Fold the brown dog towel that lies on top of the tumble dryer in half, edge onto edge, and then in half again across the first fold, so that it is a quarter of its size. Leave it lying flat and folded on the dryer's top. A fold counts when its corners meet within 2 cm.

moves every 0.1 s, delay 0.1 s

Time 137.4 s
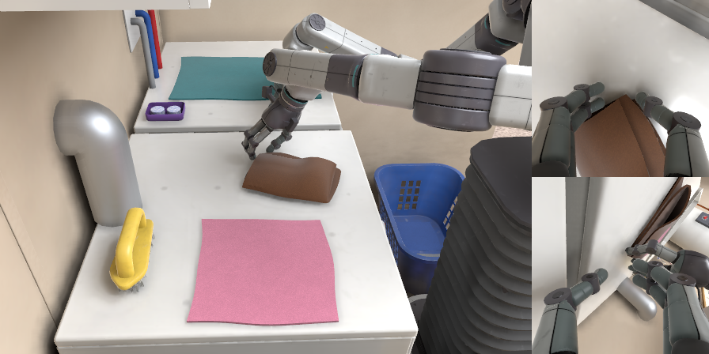C538 R507650501472550418541429443033t500475646i512524647m488524647e617645539 L498656472457589513577529556039t500528645i512472646m488472646e564574384

L503498499498502503500t500477492i500519495m500519495
L503498499499502503500t500489497i500511498m500512498
L504498499499502503500t500500502i500503501m500503501
L503498499498502503500t500518508i500488505m500488505
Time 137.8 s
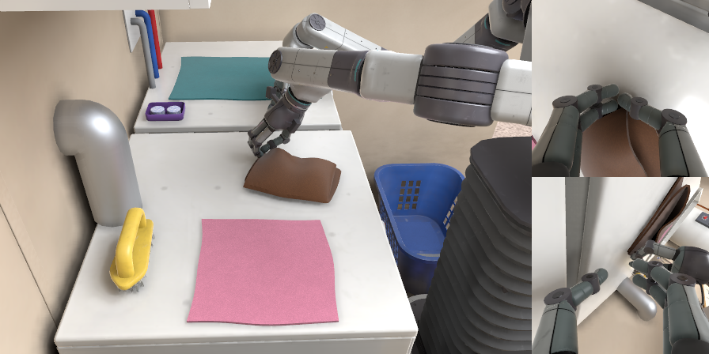C538 R507650501472549418541429443033t500475646i512524647m488524647e617645539 L498656471453587512577534553000t500506638i512490642m488490642e564572384

L503498499498502503500t500520507i500484505m500483505
Lt500518505i500487503m500487503
L502499499500501501500t500514503
Lt500512502
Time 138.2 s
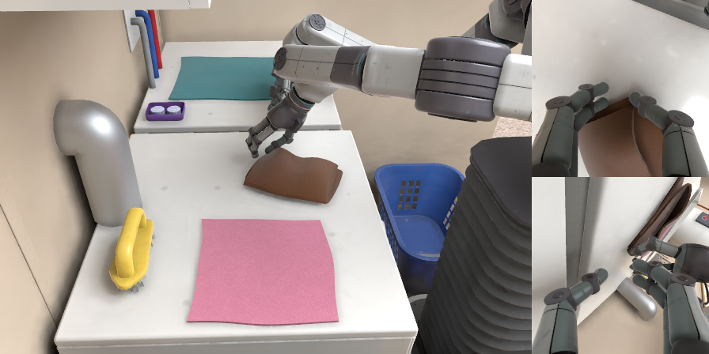C538 R507650501472550418541429443033t500475646i512524647m488524647e617645539 L499656471450586512577538551028t500521644i512476647m488475647e564570384

Lt500511502
L501499499t500511502
hold
Lt500509502
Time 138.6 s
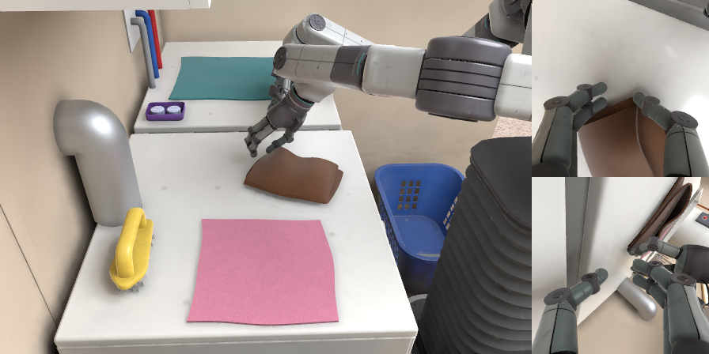C538 R507650501472550418541429443033t500475646i512524647m488524647e617645539 L498655471450586512577538550035t500527645i512475647m488474647e564570384

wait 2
L502496500t500512501i500496500m500496500
L502491500t500519500i500490500m500490500
L502486500502501497500t500522499i500487500m500487500
L502481500503502493500t500517499
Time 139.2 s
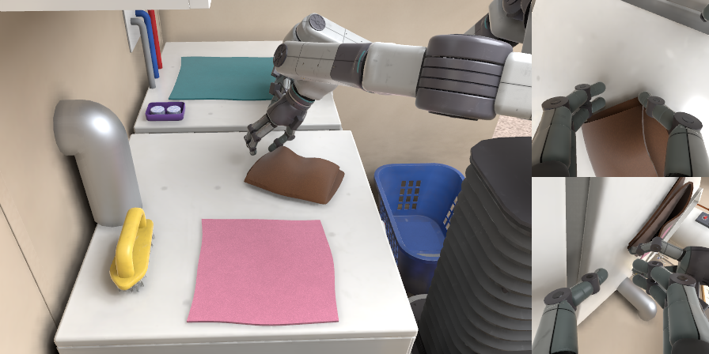C538 R507650501472550418541429443033t500475646i512524647m488524647e617645539 L498653471450586512578538550049t500536646i512471647m488471647e564569384

L501479499503503492500t500503500
L502480500504504493500t500493500
L502484499503503494500t500490500
L502488499502502495500t500493500
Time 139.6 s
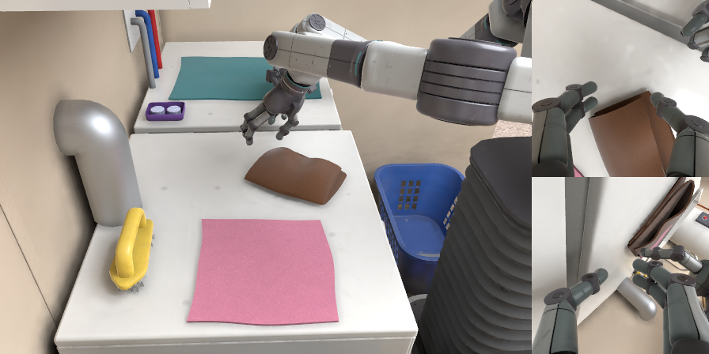C538 R507650501472550418541429443033t500475646i512524647m488524647e617645539 L499646472460590518583528548069t500548646i512462647m488461647e563569379

L502493499
hold
Lt500499500
hold
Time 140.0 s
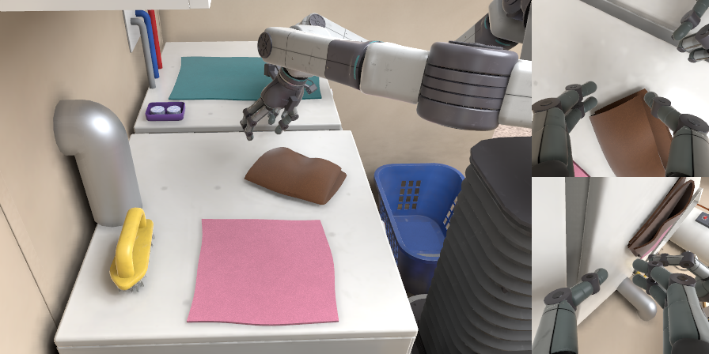C538 R507650501472550418541429443033t500475646i512524647m488524647e617645539 L499643472464591520585523547062t500541646i512461647m488461647e563569378

R502497500 L501497499
R503491502501501499500 L502489498500499499500
R504484505503502497500 L503479496500498497500
R506477509504503496500 L504470494499497495500
R507473511505504495500 L505466491499496493500
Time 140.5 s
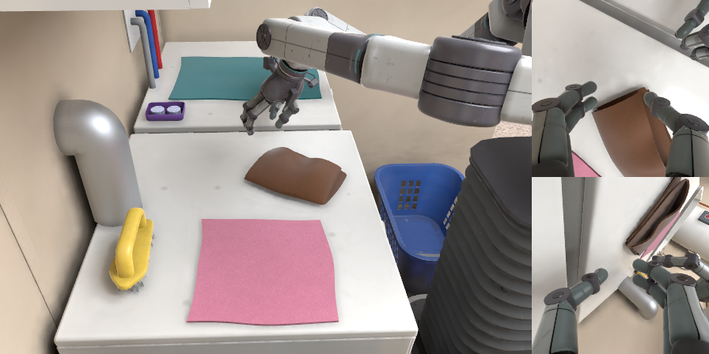C538 R508646503472552420538429440033t500475646i512524647m488524647e617644541 L500637471467592519585521549062t500540646i512461647m488461647e563567378

R509469512506506493500 L507464489499495492500
R510467513506508492500 L509464485498494491500
R510469513506508492500 L510467484499492490500
R510473511506507493500 L510474483499492491500
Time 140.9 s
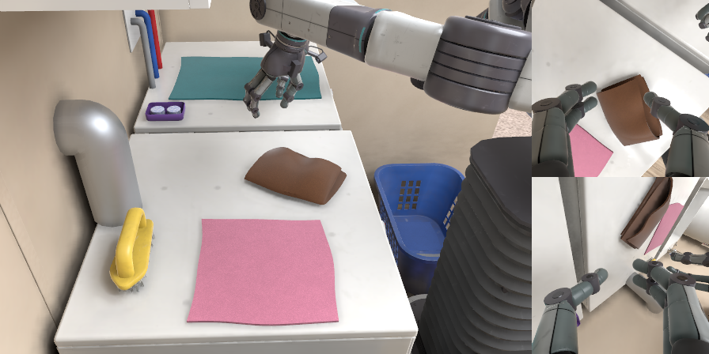C538 R512633509470562428524431431033t500475646i512524647m488524647e617639547 L503622466477596515582511556062t500540646i512461647m488461647e564561376

R508477509505506494500 L508481485499493493500
R506482507503505495500 L507485487499494494500
R504490504 L504491492
L502496497500499499500
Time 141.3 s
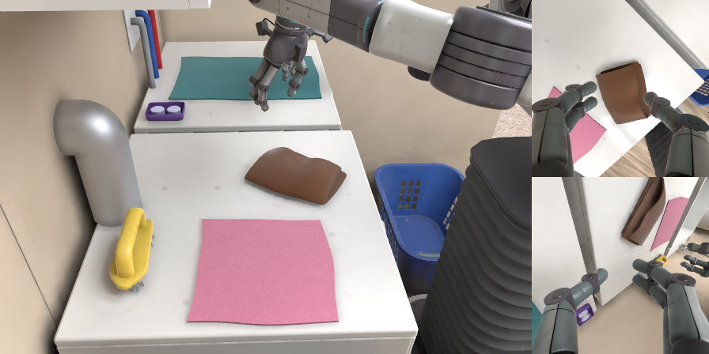C538 R515625513470569434512434426033t500475646i512524647m488524647e616634552 L506615460486598512577504564062t500540646i512461647m488461647e564558373

hold
R501498499501500500500
hold
hold
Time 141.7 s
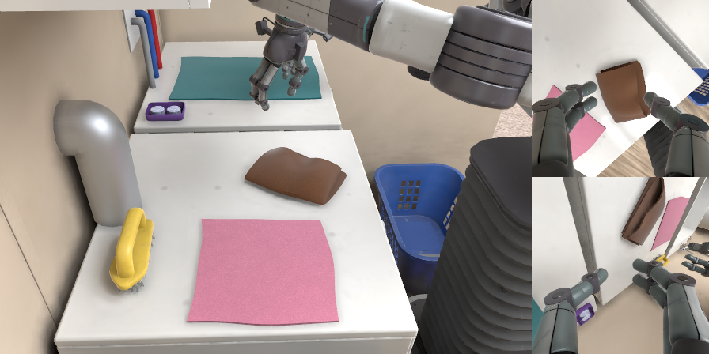C538 R515625513470569435512435425033t500475646i512524647m488524647e616633552 L506615460486598512577503564062t500540646i512461647m488461647e564558373

hold
hold
hold
hold
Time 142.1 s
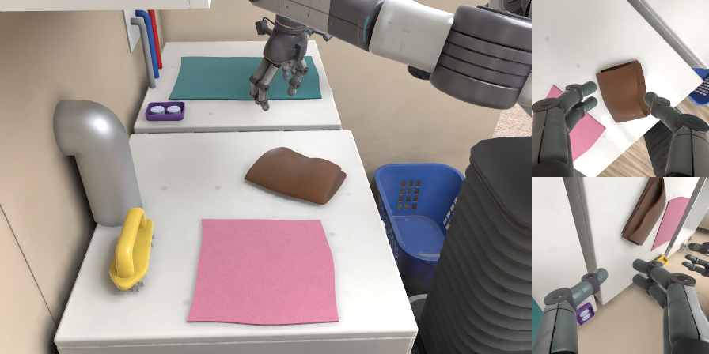C538 R515625513470569435512435425033t500475646i512524647m488524647e616633552 L506615460486598512577503564062t500540646i512461647m488461647e564558373

hold
hold
hold
hold
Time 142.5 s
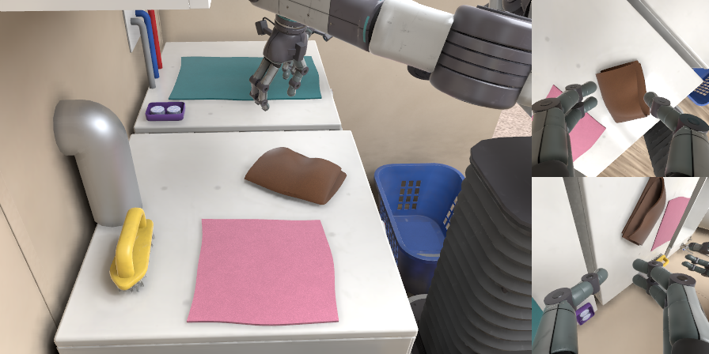C538 R515625513470569435512435425033t500475646i512524647m488524647e616633552 L506615460486598512577503564062t500540646i512461647m488461647e564558373

done
